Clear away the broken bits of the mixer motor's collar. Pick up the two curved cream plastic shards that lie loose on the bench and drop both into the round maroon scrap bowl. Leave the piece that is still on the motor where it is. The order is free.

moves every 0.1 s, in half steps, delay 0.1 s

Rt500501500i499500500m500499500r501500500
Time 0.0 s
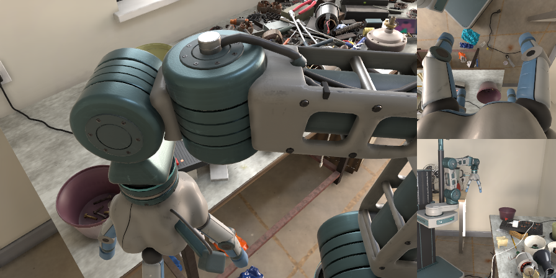C544 R480605302500600500400500507160t500407658i593500658m500593658r407500658e553541297

R507504515t500502501i496500501m500496501r504500501
R517510541t500509503i486500504m500486504r514500504
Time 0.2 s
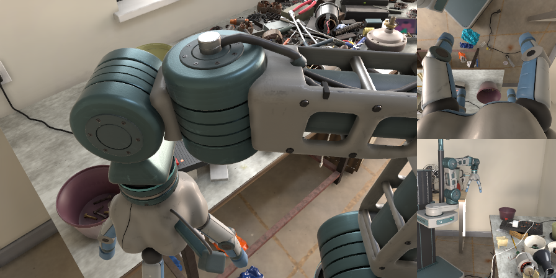C544 R480605302500600500400500507160t500407658i592500658m500592658r408500658e553541297

R530516570500498500500t500504500i496500500m500496500r504500500
R537520589t500503498i498500498m500498498r502500498
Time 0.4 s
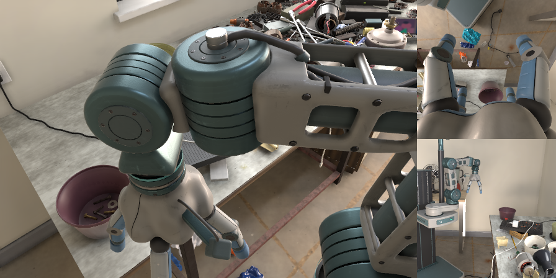C544 R483606307500600500400500507154t500412660i585500660m500585660r415500660e554541298

R542520599500498500500t500505498
R544520601500498500500t500504499i497500499m500497499r503500499
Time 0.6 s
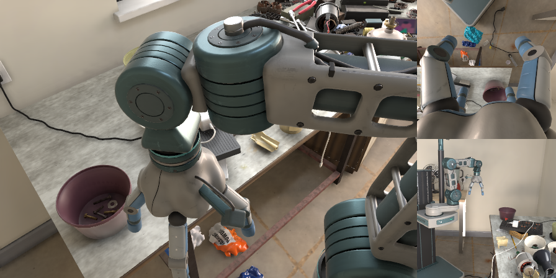C544 R487608317500600500400500506153t500414658i586500658m500586658r414500658e557541301

R544520601t500505500i496500500m500496500r504500500
R544524599502498500500t500505500i494500500m500494500r506500500
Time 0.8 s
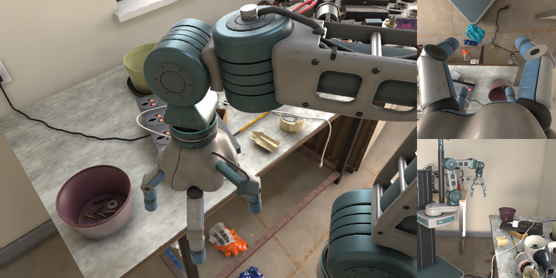C544 R491610328500600499400500505147t500417657i584500658m500584658r416500658e559541303

R542524599t500505500i490500500m500490500r510500500
R544524597502498500500t500506500i495500500m500495500r505500500
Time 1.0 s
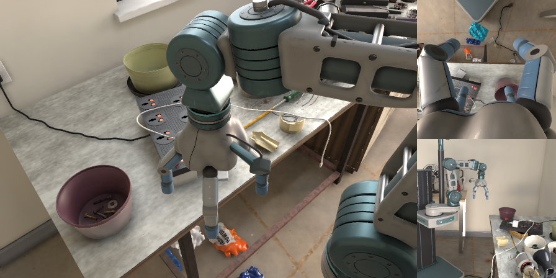C544 R496613338500600500400500504140t500421658i580500658m500580658r420500658e560541306

R544522597500496500500t500505500i496500500m500496500r504500500
R542522599t500506500i495500500m500495500r505500500
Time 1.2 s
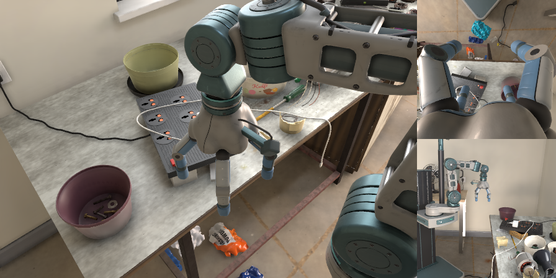C544 R500615348500600500400500503133t500424657i576500658m500576658r424500658e561541309

R542524601502498500500t500502500i497500500m500497500r503500500
R542526601502498500500t500509501i487500501m500487501r513500501
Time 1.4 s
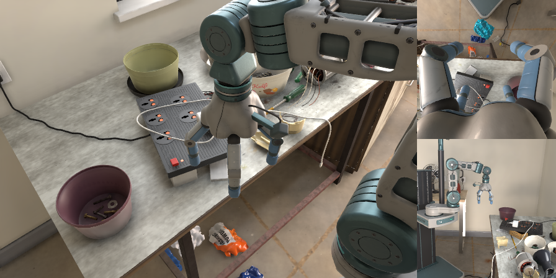C544 R505618359500600499400500502127t500428657i574500658m500574658r426500658e561541314

R542524601502498500500t500506500i495500500m500495500r505500500
R540524601502498500500t500502500i498500500m500498500r502500500
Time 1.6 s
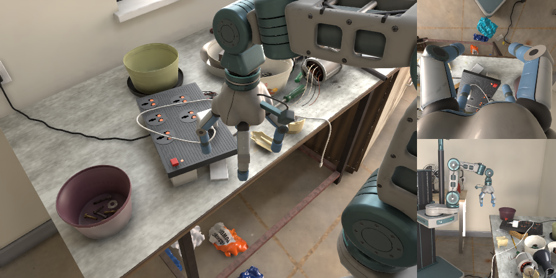C544 R509621369500600499400500500117t500432658i568500658m500568658r432500658e560541319

R542524599502498500500t500508499i489500499m500489499r511500499
R542526597502496500500t500504499i497500499m500497499r503500499
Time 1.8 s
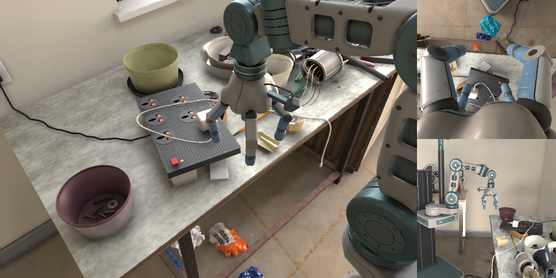C544 R513623380500600499400500500115t500433658i567500658m500567658r433500658e559541325

R544528597t500505500i496500500m500496500r504500500
R546532597502498500500t500506500i493500500m500493500r507500500
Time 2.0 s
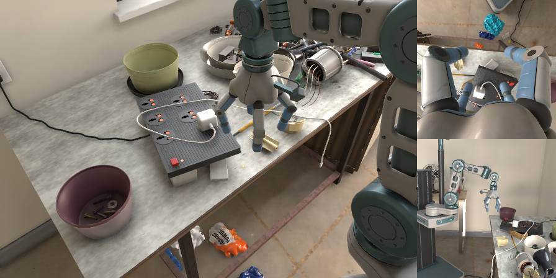C544 R518626390500600499400500498104t500438657i562500657m500562657r438500657e558542332

R546538595t500513499i481500498m500481498r519500498
R541542593502498500500t500504500i494500500m500494500r506500500
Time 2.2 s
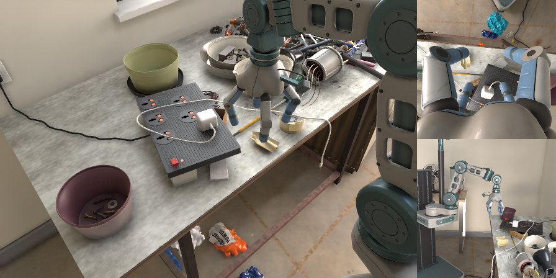C544 R523629400500600499400500497097t500442657i558500658m500558658r442500658e558544339

R537550589t500495500i505500500m500505500r495500500
R533558584502498502500
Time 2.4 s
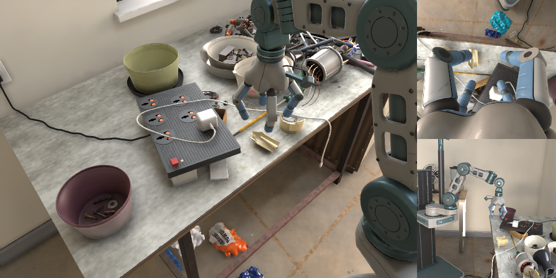C544 R527634410500600499400500496086t500446657i551500657m500551657r449500657e558547347

R528568570
R520580557i503500500m500503500r497500500
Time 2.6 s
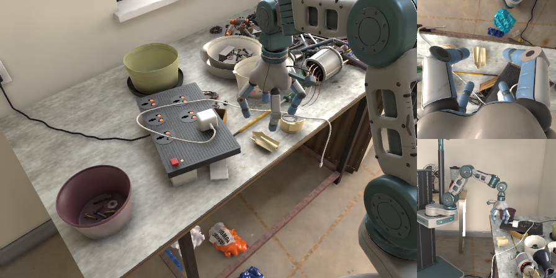C544 R530640418500600499400500496098t500441657i558500657m500558657r442500657e558551355

R509582535502500500500
R503574514
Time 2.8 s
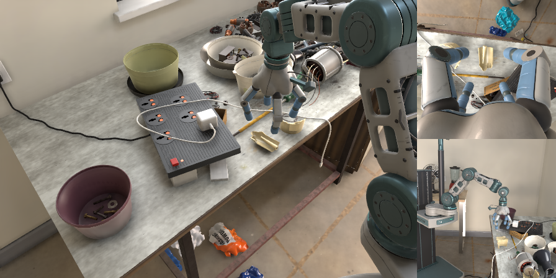C544 R532647423500600499400500496099t500440657i559500657m500559657r441500657e558555361

R500550502
R498522498
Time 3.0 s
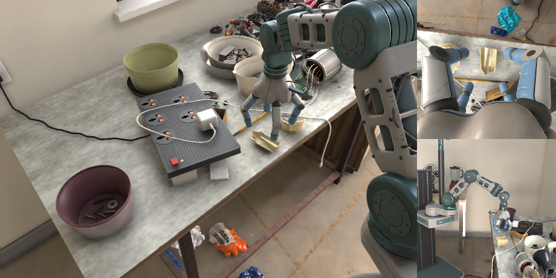C544 R533656424500600499400500495100t500440657i560500657m500560657r440500657e557558365

hold
hold
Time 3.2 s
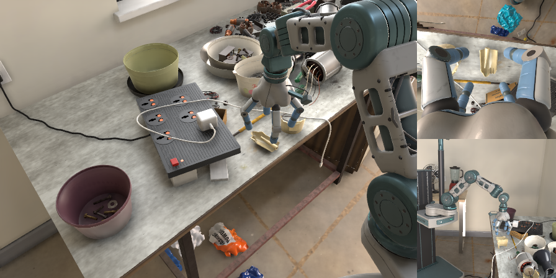C544 R533658425500600500400500496100t500440657i560500657m500560657r440500657e557559366

hold
R494524498
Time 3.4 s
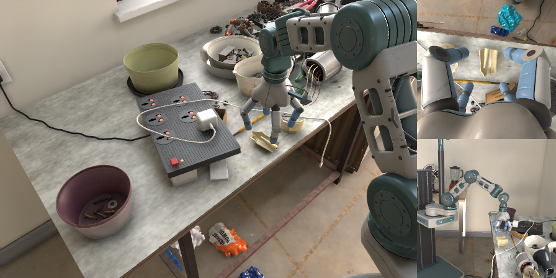C544 R532658424500600500400500496100t500440657i560500657m500560657r440500657e556559365

R490548497
R488568497
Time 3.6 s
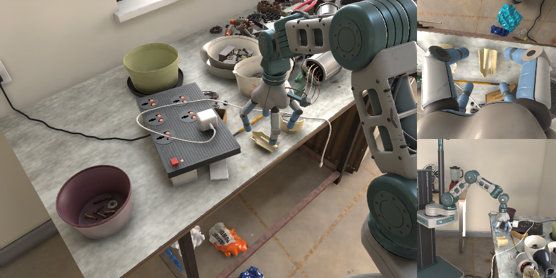C544 R532661424500600500400500496100t500440657i560500657m500560657r440500657e556560366

R492568501
R498556500
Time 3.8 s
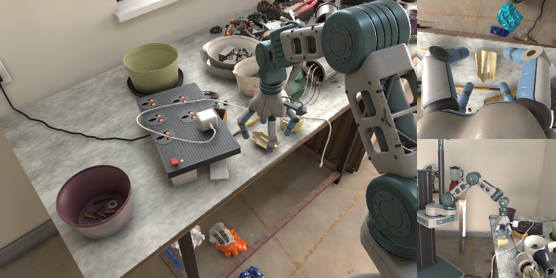C544 R530668424500600500400500496100t500440657i560500657m500560657r440500657e554563368

R500538500
R502520498
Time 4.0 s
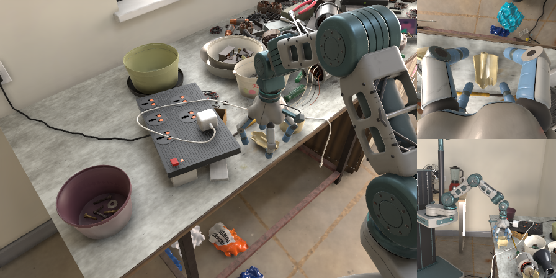C544 R530674424500600500400500496100t500440657i560500657m500560657r440500657e553566370

hold
hold
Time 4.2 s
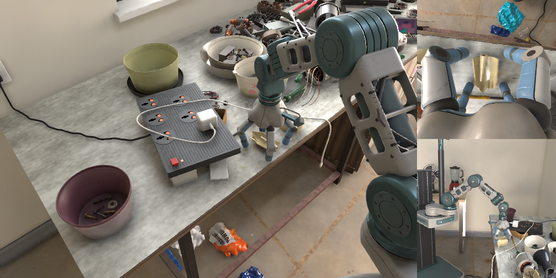C544 R530675424500600500400500496100t500440657i560500657m500560657r440500657e553567371

Rt500506500i494500500m500494500r506500500
Rt500512500i488500500m500488500r512500500
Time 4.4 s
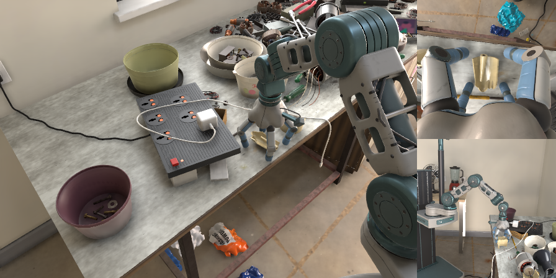C544 R530675424500600500400500496100t500440657i559500657m500559657r440500657e553566371

R500500502t500512500i488500500m500488500r512500500
Rt500512500i488500500m500488500r512500500
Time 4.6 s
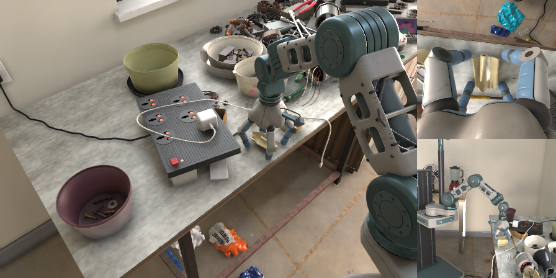C544 R530675424500600500400500496084t500449657i552500658m500552658r448500658e553566371

Rt500501500i498500500m500498500r502500500
Rt500501500i497500499m500497499r503500499
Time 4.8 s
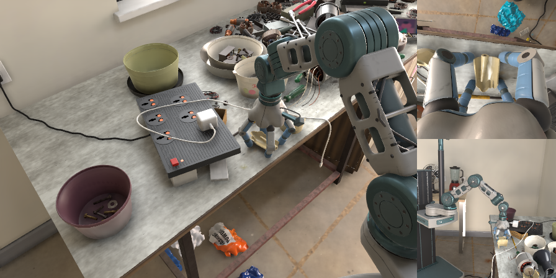C544 R530675424500600500400500496072t500455657i547500658m500546658r453500658e553567371

Rt500502500i496500499m500497499r503500499
Rr504500500
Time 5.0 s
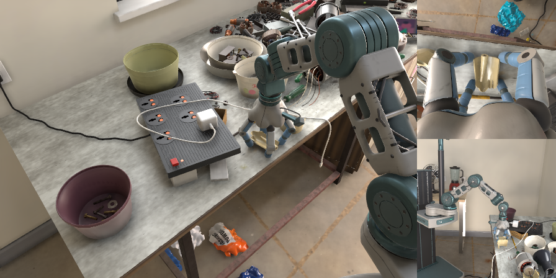C544 R530675424500600500400500496073t500453657i547500657m500545657r454500657e553567371

Rr503500500
hold
R498502500r501500500
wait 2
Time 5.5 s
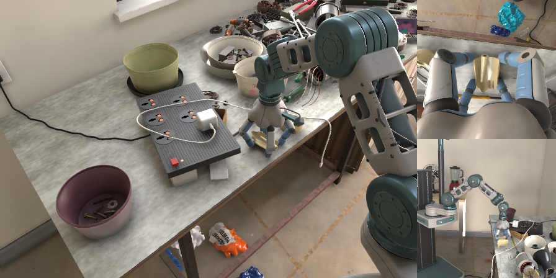C544 R530675424500600500400500496070t500454657i546500657m500544657r456500657e553567371

R500500500
R500498500
R500484500
R500464500
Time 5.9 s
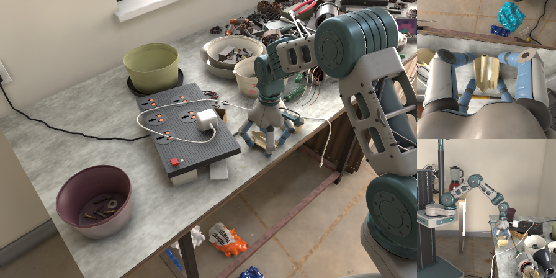C544 R530675424500600500400500496070t500455657i546500657m500544657r456500657e553567371

R502440498
R502426498
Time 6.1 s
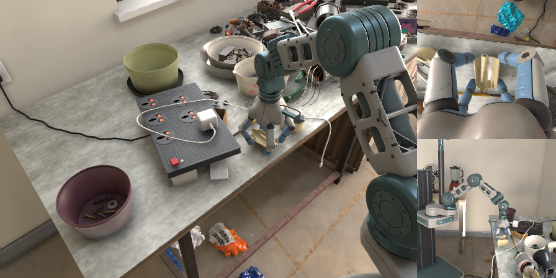C544 R530672424500600500400500496070t500455657i546500657m500544657r456500657e553565370

R502422498
R502432500
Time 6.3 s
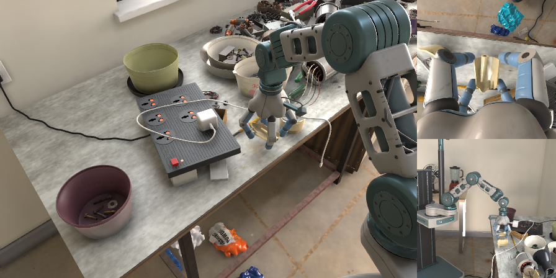C544 R530664424500600500400500496070t500455657i546500657m500544657r456500657e555561367

R502458500
hold
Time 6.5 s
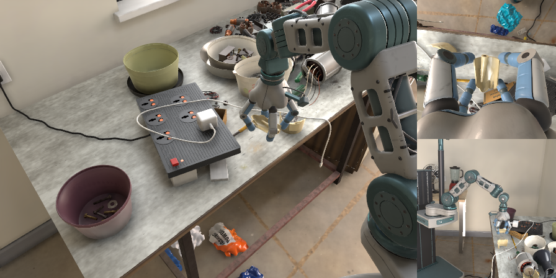C544 R531657424500600500400500496070t500455657i546500657m500544657r456500657e556559365

hold
hold
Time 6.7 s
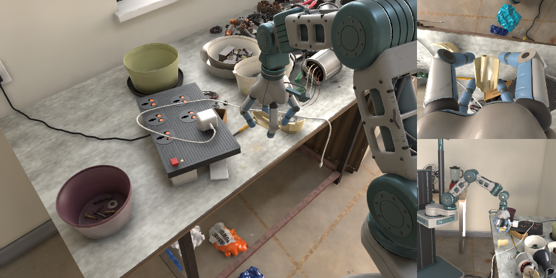C544 R531655424500600500400500496070t500455657i546500657m500544657r456500657e556558364

R500500500
R500482500
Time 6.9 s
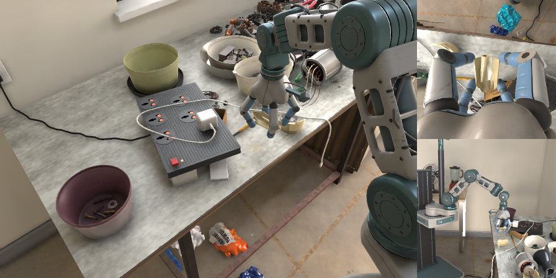C544 R531655424500600500400500496070t500455657i546500657m500544657r456500657e556558364

R500454500
R487430493e494480474
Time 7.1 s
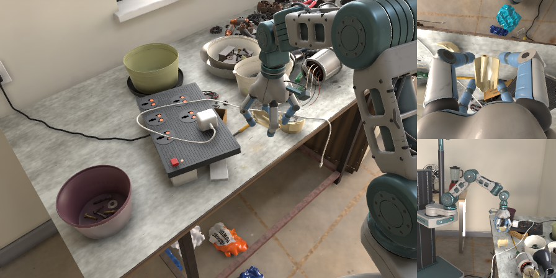C544 R531653424500600500400500496070t500455657i546500657m500544657r456500657e556558364

R467418485
R440426473
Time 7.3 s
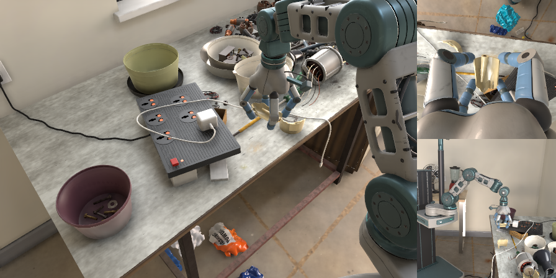C544 R529645423500600500400500496070t500455657i546500657m500544657r456500657e556556361

R421444462
R408468451
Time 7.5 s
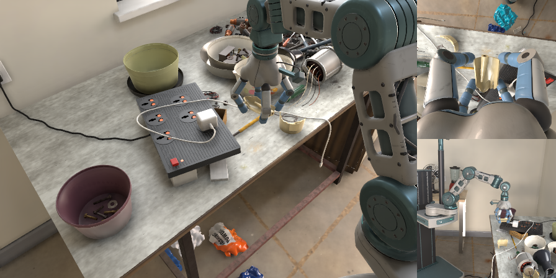C544 R522637420500600500400500496070t500455657i546500657m500544657r456500657e554554358

R401484446
R401494444
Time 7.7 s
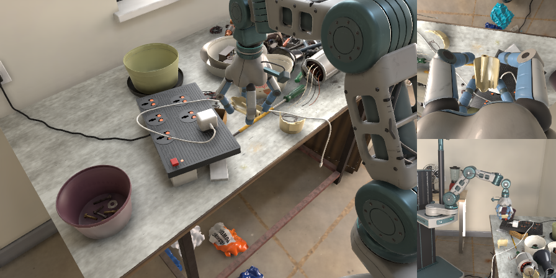C544 R512634414500600500400500496070t500455657i546500657m500544657r456500657e550553355

R401498446
R402500448
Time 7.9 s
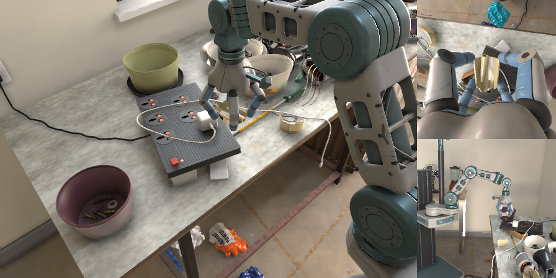C544 R502634409500600500400500496070t500455657i546500657m500544657r456500657e544553352

R404498449
R404498451
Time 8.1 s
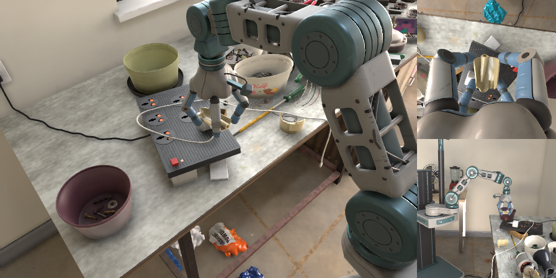C544 R492634403500600500400500496070t500455657i546500657m500544657r456500657e539554350

R404498449
R402498448
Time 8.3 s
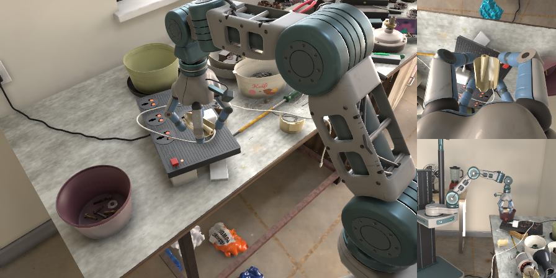C544 R482634398500600500400500496070t500455657i546500657m500544657r456500657e533555348

R403498445
R404500447
